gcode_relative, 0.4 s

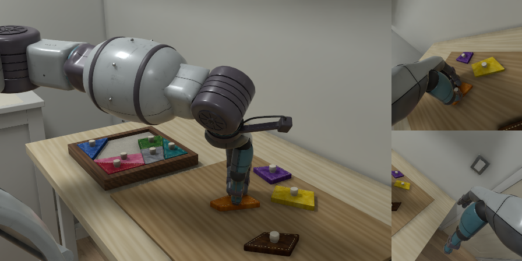R 594 -429 289, 0 0 -100, 99 -17 0, 119, tips 21 -13 152, 30 130 154, 6 130 155. L 752 -25 39, 0 0 -100, -86 -50 0, 15, tips 22 -40 153, 34 -76 154, 9 -76 154. Base. Camera 60 -452 476, 74 57 -36, 60 -80 -1

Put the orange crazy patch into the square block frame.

T2 G91 G1 X0.0 Y0.0 Z0.0 A0.0 B0.0 C0.0 S2.8
T2 M100 (thumb) -0.2 -2.8 -0.4
T2 M100 (index) 0.1 6.2 0.1
T2 M100 (middle) 0.0 2.6 0.2
